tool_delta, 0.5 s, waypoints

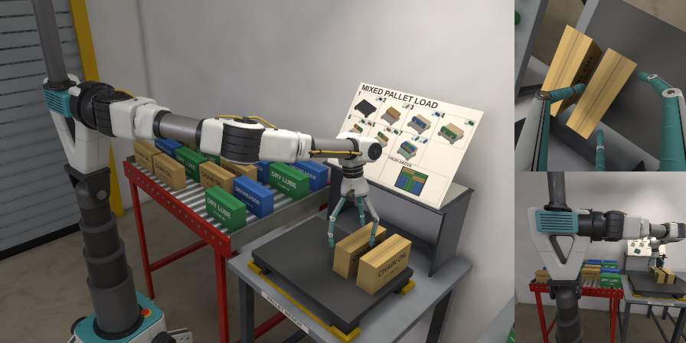R 310 753 1012, 16 97 -18, -63 24 74, 131, tips 0 -41 204, 76 44 200, -76 44 200. Base. Camera 1674, 0 46 89, 100 0 0

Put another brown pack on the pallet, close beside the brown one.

R500493498538500500499t500500500i500500500m500500500 B500500500
